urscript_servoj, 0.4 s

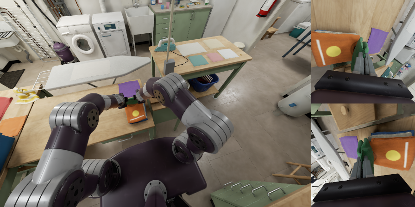R joints -22 -1 68 77 -88 8 19, 505 -39 998, 57 9 -81, -82 6 -57, 7. L joints -17 -9 79 73 -59 5 -13, 503 75 998, 57 -9 -82, 82 6 57, 7. Torso joints 772. Base. Camera 9 -20 1635, 53 -16 -83, -29 -96 0
servoj([-0.3907, -0.0129, 1.1954, 1.3479, -1.5333, 0.1392, 0.3399]) # right
rq_move(236) # right
servoj([-0.2916, -0.1553, 1.3737, 1.2656, -1.0372, 0.0920, -0.2329]) # left
rq_move(237) # left
set_torso([0.772])
set_base([0.000, 0.000, 0.0000])

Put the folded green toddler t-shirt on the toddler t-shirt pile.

servoj([-0.4323, -0.1264, 1.3810, 1.3452, -2.0246, 0.1970, 0.8643]) # right
rq_move(243) # right
servoj([-0.3297, -0.3178, 1.5994, 1.2504, -1.8232, 0.1247, 0.5846]) # left
rq_move(243) # left
set_torso([0.776])
